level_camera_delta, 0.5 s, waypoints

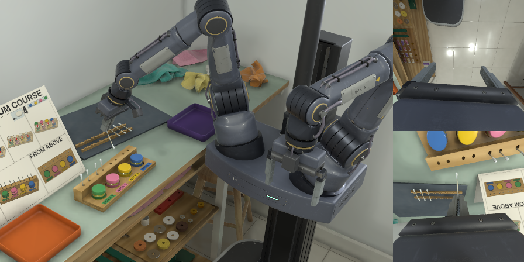R -247 842 1386, -34 92 18, -55 -4 -83, 4. L 259 713 932, 0 100 0, 79 0 -61, 110. Base. Camera 977, 3 52 85, 100 -5 0

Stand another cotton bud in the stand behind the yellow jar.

R519483433528493539496 L501500500 B500500500
